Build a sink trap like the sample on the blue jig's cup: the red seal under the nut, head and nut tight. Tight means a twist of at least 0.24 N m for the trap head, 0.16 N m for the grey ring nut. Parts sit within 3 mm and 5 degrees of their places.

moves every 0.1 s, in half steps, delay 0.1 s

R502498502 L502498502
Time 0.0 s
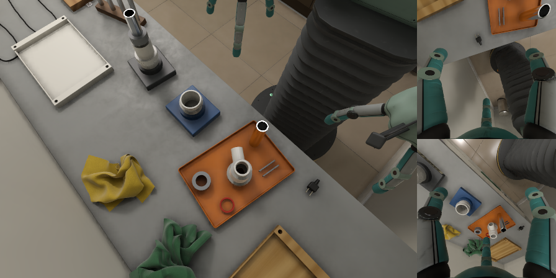C569 R514598359500600500581500442142t500418647i571541647m429541647e480563415 L572598285500600500419500559142t500582647i571459647m429459647e641548273

B503503500
B512512500
B523523500
B532533500
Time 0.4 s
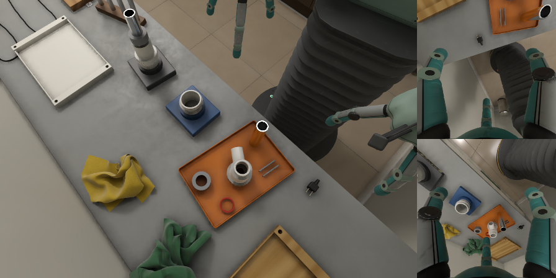C569 R514598357501600499581499442142t500418647i571541647m429541647e480563413 L573597283500600499419501559142t500582647i571459647m429459647e642548270

B538538500
B539539499
R503496504 B535535499
B527528500
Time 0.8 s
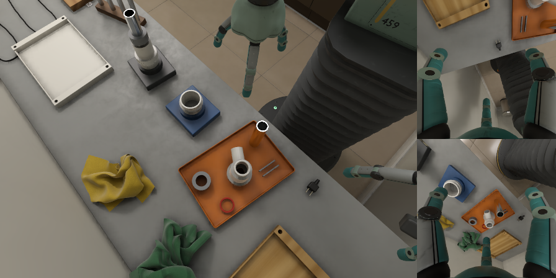C569 R518598331500600501581500442142t500418647i571541647m429541647e484563391 L577599256500600501419500558142t500582647i571459647m429459647e646549249

B516517500
hold
hold
hold
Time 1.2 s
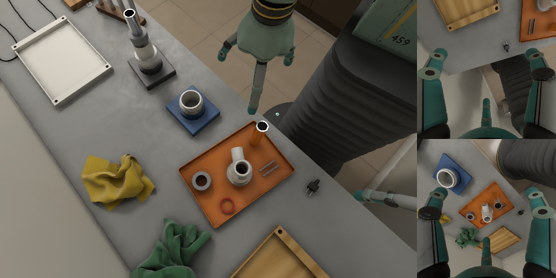C569 R520598324500600500581500442142t500418647i571541647m429541647e486563382 L579598250500600500419500559142t500582647i571459647m429459647e647548238

hold
hold
hold
hold
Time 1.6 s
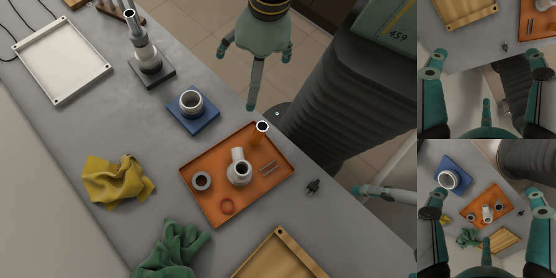C569 R519598325501600500581500442142t500418647i571541647m429541647e486563381 L578598251500600500419500559142t500582647i571459647m429459647e647548238

hold
hold
hold
hold
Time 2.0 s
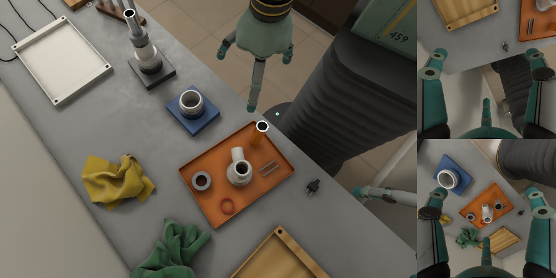C569 R520598325500600500581500442142t500418647i571541647m429541647e486563381 L578598251500600500419500559142t500582647i571459647m429459647e647548238

hold
hold
R504500497500494500500t500507500i494497500m506497500
R503502495500488500500t500512500i490494500m510494500
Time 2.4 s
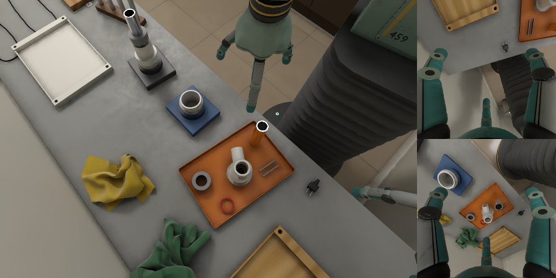C569 R520598325501600500581500442142t500418647i571541647m429541647e486563381 L578598251500600500419500559142t500582647i571459647m429459647e647548238

R502506489500478500500t500511500i490494500m510494500
R501510484500470500500t500509499i491495499m509495499
R502514475500462500500t500506500i491495500m509495500
R501516471500456500500t500505500i492495500m509495500
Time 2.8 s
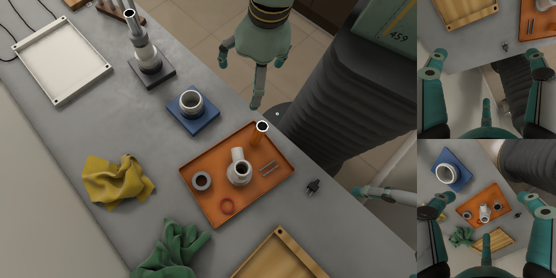C569 R519599323501600500587499450120t500432647i559534647m441534647e486563380 L578598251500600500419500559142t500582647i571459647m429459647e647548238

R503518469500452500500t500505500i496498500m504498500
R501518469498450500500t500507500i497498500m503498500
R503520471498450500500t500505501i488493500m511493500
R503520471498450500500t500499500i498499500m501499500
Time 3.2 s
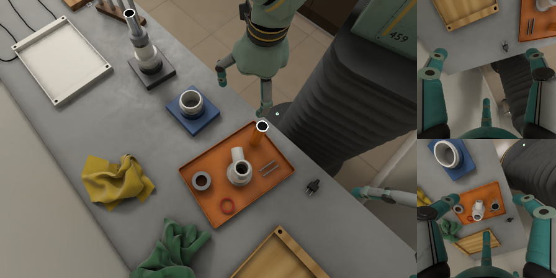C569 R519603317501600500597499478102t500440647i551529647m449529647e486563376 L578598251500600500419500559142t500582647i571459647m429459647e647548238

R503520471500450500500t500500499i498499500m502499500
R503520469500450502500t500501500i505503500m496503500
R503518469500450502500t500502500
R503518469498450500500
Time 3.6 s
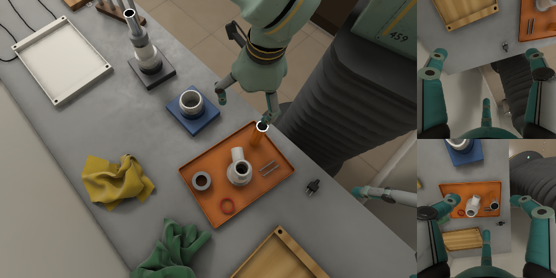C569 R519606312501600501600499506098t500441647i549528647m452528647e487563373 L578598251500600500419500559142t500582647i571459647m429459647e647548238

R501518469498450500500
R503518469500450500500
R503518469500450500500
R503516471500450500500
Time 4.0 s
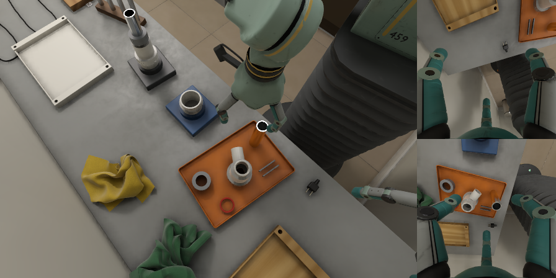C569 R519610307501600501594499534100t500442647i550529647m450529647e488564369 L578598251500600500419500559142t500582647i571459647m429459647e647548238

R503516471498450500500
R501516471498450500500
R501518469498450500500
R503518469500450500500
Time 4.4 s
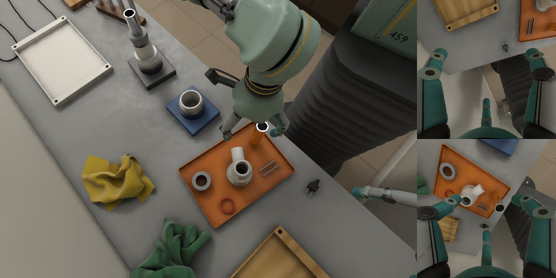C569 R519613302501600500583499556100t500442647i550529647m450529647e488564365 L578598251500600500419500559142t500582647i571459647m429459647e647548238

R503518469500450500500
R503518469500450500500
R501518469498450500500
R501518469498450500500
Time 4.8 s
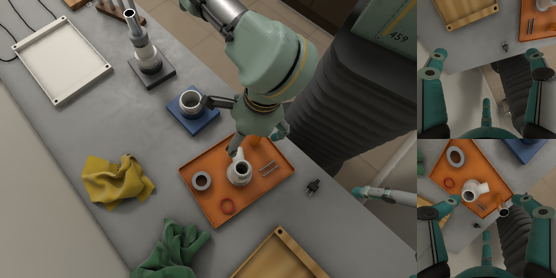C569 R518616297501600501563499578100t500442647i550529647m450529647e490564361 L578598251500600500419500559142t500582647i571459647m429459647e647548238

R501518469498450500500
R501518469500450500500
R501518469500450502500
R501518469500450502500
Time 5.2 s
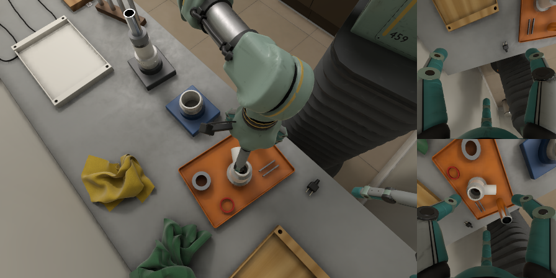C569 R518620291501600501535499594100t500442647i550529647m450529647e491564356 L578598251500600500419500559142t500582647i571459647m429459647e647548238

R501518471498450500500
R501518471498452500500
R501516473498454500500
R502514477500460500500
